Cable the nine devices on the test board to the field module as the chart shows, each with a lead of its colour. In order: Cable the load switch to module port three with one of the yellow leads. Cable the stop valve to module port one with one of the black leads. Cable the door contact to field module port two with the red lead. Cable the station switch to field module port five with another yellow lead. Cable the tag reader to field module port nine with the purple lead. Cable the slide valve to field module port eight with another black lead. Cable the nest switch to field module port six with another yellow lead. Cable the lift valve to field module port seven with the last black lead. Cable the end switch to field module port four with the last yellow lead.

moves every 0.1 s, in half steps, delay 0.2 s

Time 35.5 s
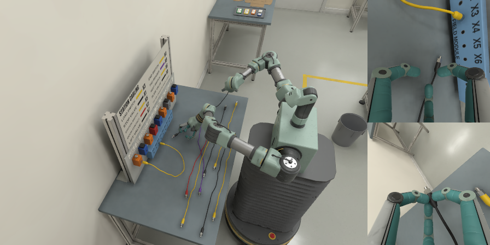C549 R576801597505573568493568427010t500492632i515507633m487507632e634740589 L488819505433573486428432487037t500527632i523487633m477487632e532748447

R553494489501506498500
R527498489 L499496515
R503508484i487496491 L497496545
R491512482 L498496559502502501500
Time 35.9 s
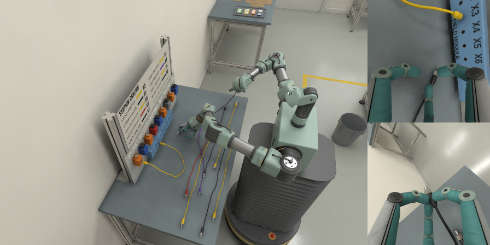C549 R586801596507573568491568427010t500492632i515507633m487507632e641742589 L488819505433573486428432487037t500527632i523487633m477487632e532748447

R489510488 L498496546
hold
hold
L503496497
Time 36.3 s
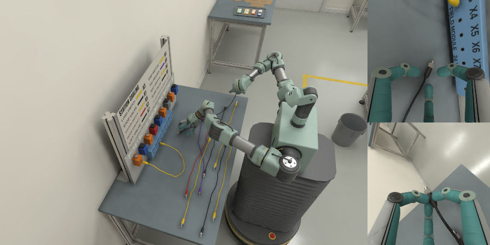C549 R585803594508573568491568427010t500492632i515507633m487507632e638741589 L487819513433573487428432487037t500527632i523487633m477487632e537752454

hold
R501496496
hold
Rt501500500
hold
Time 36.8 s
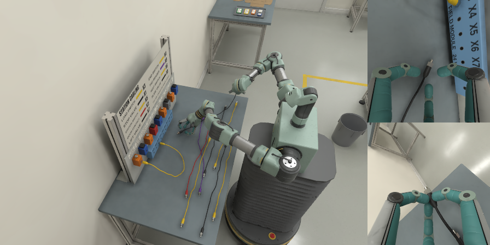C549 R585803594508573568491568427010t500492632i515507633m487507632e638741589 L487819513433573487428432487037t500527632i523487633m477487632e538752454

hold
Ri487497490 L491502497t500498500i498501499m501501500
Rm512498492 L477510498t500495499i495503498m504502498
L470522500t500498500i498501500m501501500
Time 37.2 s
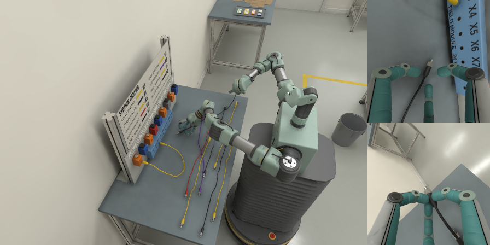C549 R585803593508573568491568427010t500492632i515507633m487507632e638741589 L487819513433573487428432487037t500527632i523487633m477487632e538752454

L470528500t500497499i496502498m504502498
Ri487497491 L479528499t500502501i501499501m499499501
L490524499
Lt500502501
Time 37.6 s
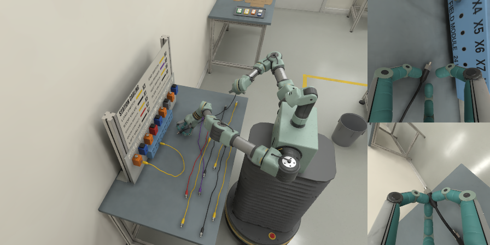C549 R585803593508573568491568427010t500492632i515507632m487507632e638741589 L482823514433573487428432487029t500523632i519489631m480489631e540758456

hold
Li501498501
Lt500495500i497500501m503501501
Lt500494500i496501501
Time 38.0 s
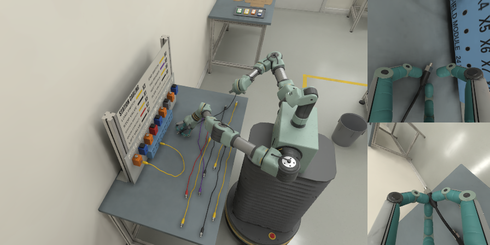C549 R585803593508573568491568427010t500492632i515507632m487507632e638741589 L481825514433573487428432487032t500525633i521489632m479489632e540759456

Lm504501501
L501502496499500502500t500496500i495501500m504501500
Lt500497500i495501500m505501500
Lt500497500i495501500m505501500
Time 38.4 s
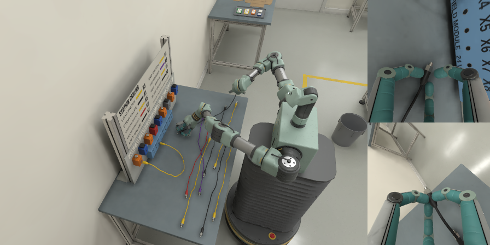C549 R585803593508573568491568427010t500492632i515507632m487507632e638741589 L481825514433573487428432487024t500519633i518491632m482491632e540759457

Lt500496500i495501501m504501501
L502500494500500500500t500496500i499499500m500499500
Lt500496500
Lt500496500i500498499
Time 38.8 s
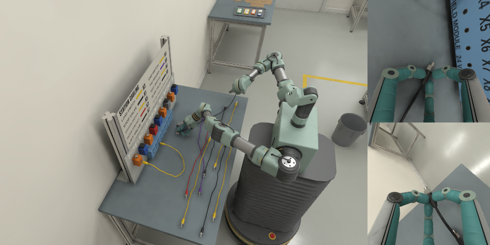C549 R585803593508573568491568427010t500492632i515507632m487507632e638741589 L481825514433573487428432487015t500515633i514493633m485493633e541759457

L501500496t500495500
Lt500495500
Lt500499499i498500499m502499500
Lt500498498i494503497m505502498
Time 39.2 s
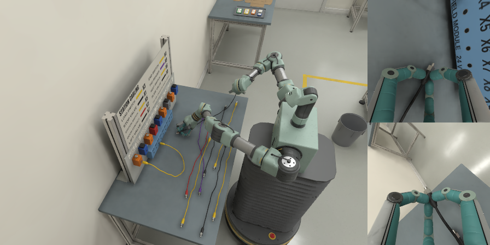C549 R585803593508573568491568427010t500492632i515507632m487507632e638741589 L481825514433573487428432487013t500510633i514492632m485493632e540759457

Lm505503497
Lt500497498m505502497
Li493503496m506502497
Lt500497498i492503495m507502496
Lt500497498i491504495m508503496
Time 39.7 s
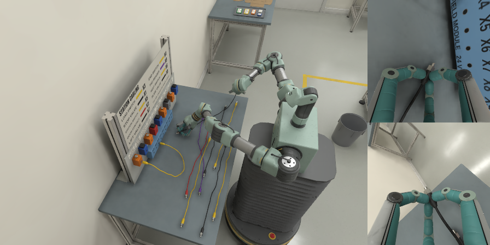C549 R585803593508573568491568427010t500492632i515507632m487507632e638741589 L481825514433573487428432487012t500510632i514493633m485493632e541760457

hold
Lt500496498i490504493m509503494
R492488497 L504492495
R477470498 L506480496i489504492m510503493
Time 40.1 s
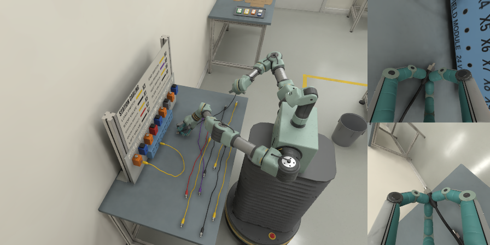C549 R585803593508573568491568427010t500492632i515507632m487507632e638741589 L481825514433573487428432487011t500509630i514494633m486494632e541760457

R453446496499496502500 L512460496
R428422487499486504500 L517436495t500498500
R413414471497474508500 L523422495e489442494
R404420447499466510500 L527414497e495434496
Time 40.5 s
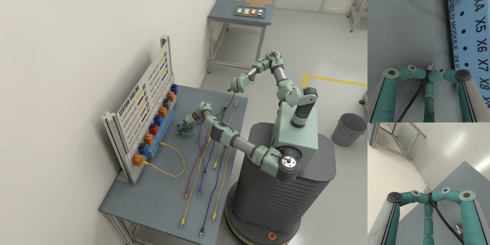C549 R579797593506573568492568427010t500492632i515507632m487507632e634738588 L482821514433573487428432487010t500508630i514494633m486494632e539756456

R407440422498460512500 L527412497502502501500e494434494
R411460398497458514500 L529412497508506503500
R416478383495456513500 L525412494512510502500t500499500i488504491m511503493
R421484376495456513500 L525414490518514504500
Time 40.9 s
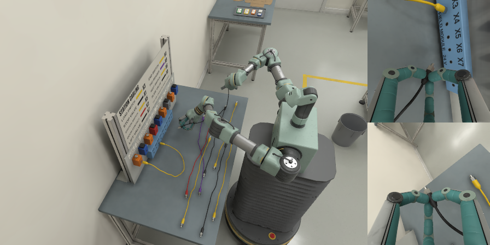C549 R565787585491574567502567426010t500492632i515507632m487507632e628733587 L486809514433573488428431487010t500508631i514494633m486494632e538747454

R424486373495456513500 L518414479520516503500
R427490370495458513500 L513420464520518505500
R430492369495458513500 L504428448520518503500
R430492369495458513500 L496440435520518505500
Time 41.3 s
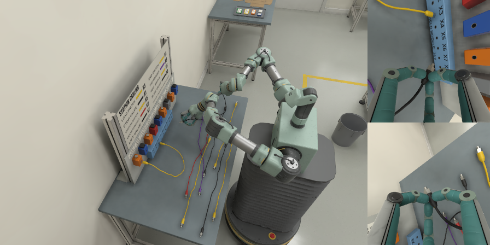C549 R551785566470574560515566426010t500492632i515507632m487507632e615729583 L489796513431572500429431486010t500508631i514494633m486494632e533735446

R428490373495456513500 L486454425522518504500
R427490372498456512500 L480466419521518505500t500500501i487503491m511502493
R425490371498456512500 L474476417521518505500
R425490370495456513500 L474482417520518505500
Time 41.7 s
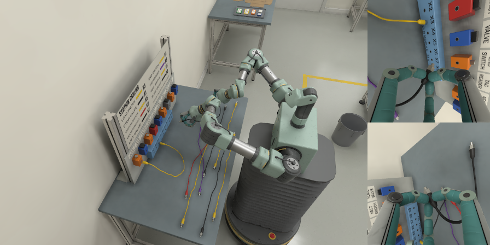C549 R539784545452573549527566430010t500492632i515507632m487507632e601727577 L488786504429569515429431486010t500508631i514494633m486494632e526727429

R425490370495456513500 L474484417520518503500t500500501
R426492374495456513500 L475486415520518503500
R425492376495458513500 L473486414521518505500
R426494374495458513500 L474484412521518505500
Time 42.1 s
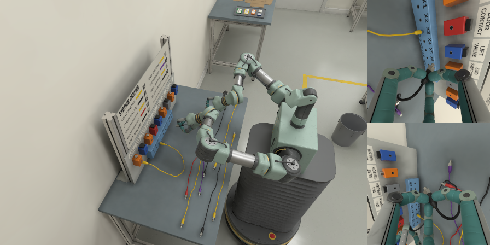C549 R526782524437570535539567437010t500492632i515507632m487507632e588729570 L484784491430565530429431485010t500508631i514493633m486493632e520727408

R426494374495458513500 L476484413521518505500
R424494373497456514500 L475484415520518505500
R425494376497456514500 L474484417520518505500i487503490
R425494376495456513500 L473482416521518505500
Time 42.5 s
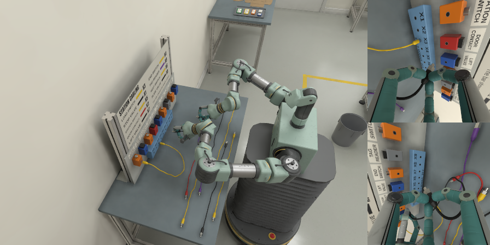C549 R513782504427566517548568445010t500492632i515507632m487507632e577734561 L479781478432559544430431484010t500508631i514493633m486493632e518733385

R427494377495460513500 L473482416521518505500
R427496377496464511500 L473482416521518505500m512502493
R423496375497474509500 L472482418520518505500
R419498376498484506500 L472484418518514504500
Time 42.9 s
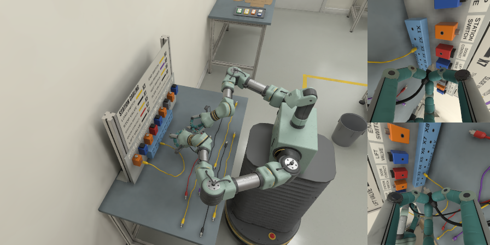C549 R499781481420560496556571457010t500492632i515507632m487507632e566743550 L474778464436550558430430483010t500508632i514493632m486493632e523740360

R412506384 L469486419514510503500
R405522396 L468488423
R401546427 L458494432m512501492
R401570463 L447502445500502500500e516480480
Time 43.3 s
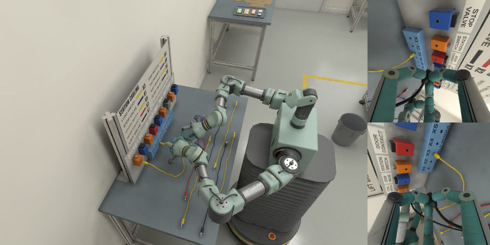C549 R487782463420559490557572461010t500492632i515507632m487507632e558745538 L470776452439544566430431482010t500508632i514493632m486493632e529743348

R401590499 L434514464
R403602521 L426520482
R408602531 L429526498
R416596534 L435526509
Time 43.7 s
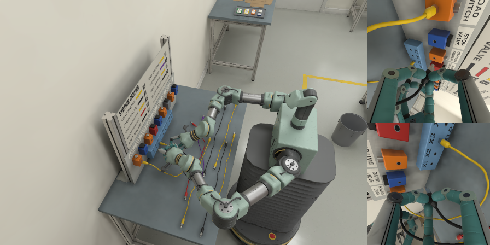C549 R471793456420559490557572461010t500492632i515507632m487507632e553753524 L461778443440544567430431482010t500508632i514493632m486493632e533741343

R432578531 L449522512
R450556527 L464516513
R470534519 L480508510
hold
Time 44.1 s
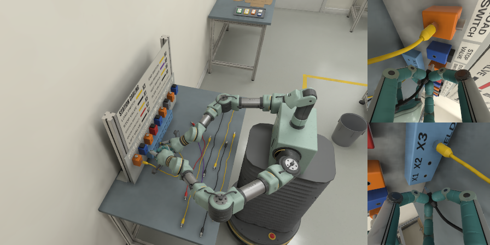C549 R457808460420559490557572461010t500492632i515507632m487507632e552764518 L450782444440544567430431482010t500508632i514493632m486493632e529740349

L501500504
hold
hold
hold
hold
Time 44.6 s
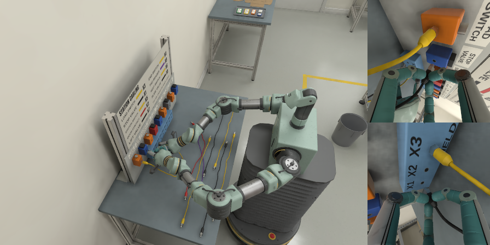C549 R454811462419558490557572461010t500492632i515507632m487507632e552766516 L448783445440544567430431482010t500508632i514493632m486493632e528740351

hold
hold
Lm512501493
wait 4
R503498503 L507498505
R504498506 L506498506
hold
hold
hold
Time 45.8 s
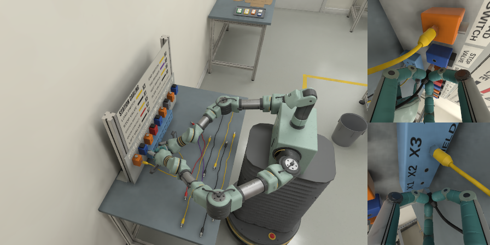C549 R454811462419558490557572461010t500492632i515507632m487507632e552766516 L448783445440544567430431482010t500508632i514493632m486493632e527740351

L506496502
hold
R502498501 L504496501
R497498503502504505500 L499498502
R494498504503508510500 L495500502501498503500
R494498504504512512500 L493500502
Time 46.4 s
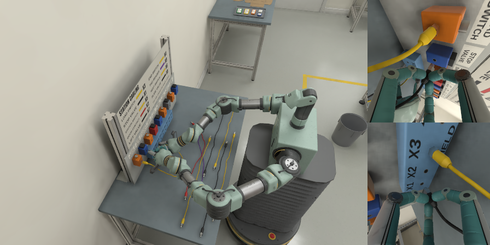C549 R454812462419558490557572461010t500492632i515507632m487507632e552766516 L448783445440544567430431482010t500508632i514493632m486493632e527740351

R495496502504512512500 L494502500
L496498501
R499496502 L499498502
R499496502 L499496504
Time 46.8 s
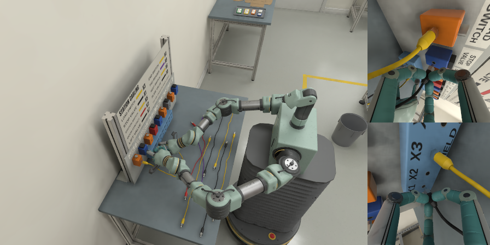C549 R452812463415553497550577459010t500492632i515507632m487507632e552769513 L446784445439543567431430481010t500508632i514493632m486493632e527741352

R497496503499500502500 L499496504
R495498502 L496496505
R494498504 L494498504
R494498504 L494498506
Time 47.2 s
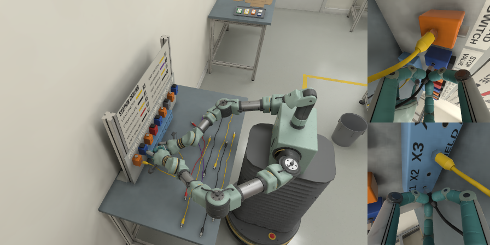C549 R451811463415552497549577459010t500492632i515507632m487507632e552769513 L446784446439543567431430481010t500508632i514493632m486493632e527741353

R494496506 L495496507i487503491
hold
hold
hold
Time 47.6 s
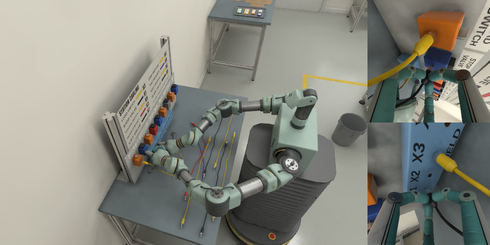C549 R450812463415552497549577459010t500492632i514508632m487507632e552769512 L444784446439543567431430481010t500508632i514493632m486493632e526740354

hold
R501496504499502502500 L501498504500498500500
R498496506500508506500t500505497i481493485m517495487 L501498504502492505500t500496498i481507485m517505488
R498494506502516513500t500510494i477490479m522492481 L499498504506482508500t500491495i477510479m522508482
R498494506502522518500i476490479 L497496501509476512500t500491494i476510478m523508481
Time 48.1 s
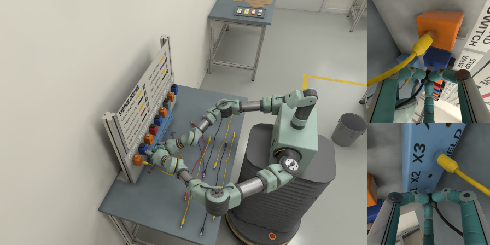C549 R450812463415552497549577459010t500492632i514508632m487507632e552769512 L444784446439543566431430481010t500508632i514493632m486493632e526741354

R498494506503524520500t500507495i481492485m518493486 L496494501508472513500t500493496i481508485m518507487
R500496506503524520500t500502499i493497496m507497496 L498494499508474513500t500498499i493503496m507503497
R504496506504522518500t500498500i501500500m499500500 L501494498508474513500t500502500i501500500m499500500
R506498506503520516500t500496501i502501500m498501500 L503496497510474514500t500504500i502499500m498499500
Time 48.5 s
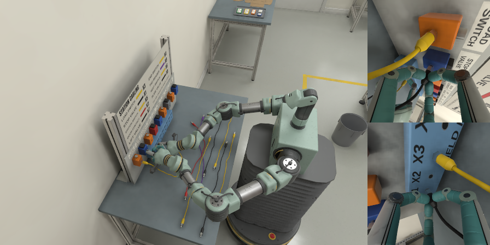C549 R450811463411546505539581455010t500493632i514508632m487508632e552772509 L444783446431538561436428473010t500507631i514492632m486493632e526752353

R508500503502516513500t500494501i503502500m497502500 L507500498510474514500t500505501i503498500m497498500
R508506496t500494500i504503500m497502500 L509506503t500505501i504498500m496498500
R506510494t500490500i505504500m495503500 L510510508504488506500t500510501i505497500m496497500
R505514493i502502500 L507512509i502498500m498498500
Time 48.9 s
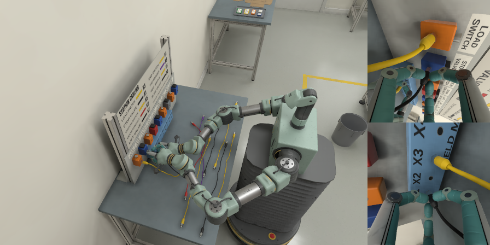C549 R450811464409537517526584453016t500489632i517509632m484509632e553777504 L443783446419529551447425460015t500511632i516491632m484492632e527764354

R504518495t500504501i496498501m504498501 L507514511t500496501i496502501m504501501
R501514498t500505501i496498501m504498501 L501508509t500495501i496502501m504501501
Rt500505500i496498500 Lt500495500i496502500m504502500
R499502502t500498500i495497500m505497500 L500498506t500502500i495503500m504503500
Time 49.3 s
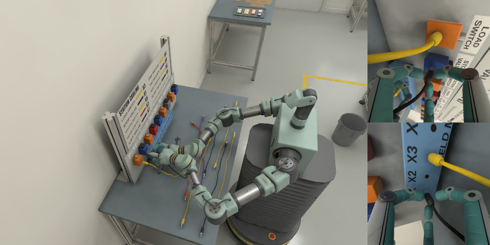C549 R450814463408536518524585453021t500484633i518510633m483510633e554779502 L444786447417527549450425457020t500515633i517490633m483490633e526767355

R499502502500500500500i495497500m505497500 Lm504503500
Rm505497500 L499498504i495503500m504503500
Rt500501499i499500499m501500499 Lt500496497i496502496m504502497
Rt500507496i492496494m508496494 L499496502t500489493i489506490m511506491
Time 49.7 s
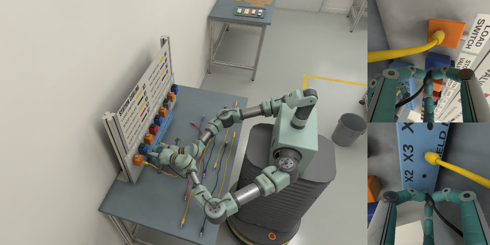C549 R450815463408536518524585453015t500484633i514508633m487507633e554779501 L444786447417527549450425457015t500515633i513493633m486492633e526767356

Rt500513492i485492487m515492487 Lt500484489i483510484m517509485
R501498503t500517488i481489482m519489482 Lt500483489i482511484m518510485
R499500502t500516489i482489484 L502500505t500484489
R499502502i483490485m518490484 L500502506i484510486m517509486
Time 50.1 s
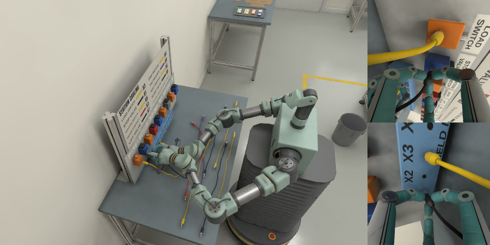C549 R450814463408535518524585453013t500484632i512507632m489506632e554779501 L443786447417527548450425457012t500515632i511493631m488493631e526766356

R495502502i483490487m518490486 L497504509
R492502504 L492504510
R487502506 L488504511
R483502507 L485504512
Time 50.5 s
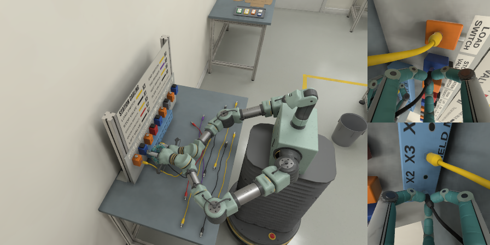C549 R450814464408535518523585453011t500484632i511506631m489506631e554779501 L443785447416527548451425456011t500514632i511494631m488494631e526767356

R480504508 L483506513
R482504509 L485506514
Ri484490487m517489485
Li485511488m516510488
